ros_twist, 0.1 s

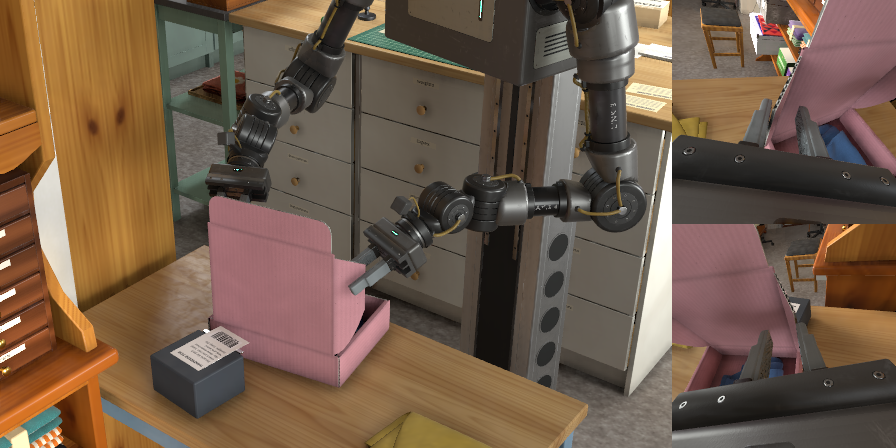R 550 -127 223, 71 55 -43, 61 -79 0, 30. L 480 145 205, 89 -14 -43, -15 -99 1, 30. Base. Camera 1425 1277 1109, -55 -68 -47, -78 63 0

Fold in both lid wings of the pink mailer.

right_twist: {linear: {x: 0.098, y: 0.074, z: -0.055}, angular: {x: 0.00, y: 0.00, z: 0.00}}
right_gripper: {position: 0.030}
left_twist: {linear: {x: -0.002, y: 0.008, z: -0.004}, angular: {x: 0.00, y: 0.00, z: -0.29}}
left_gripper: {position: 0.030}
cmd_vel: {linear: {x: 0.000, y: 0.000}, angular: {z: 0.00}}
